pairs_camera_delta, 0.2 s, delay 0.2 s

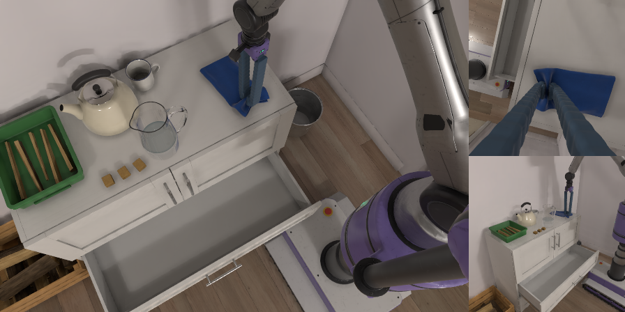R 52 -212 1307, 0 37 93, -63 -73 29, 8. Camera 2021, 1 -37 -93

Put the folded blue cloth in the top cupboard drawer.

position x=-3 y=-12 z=-17 grip=-1
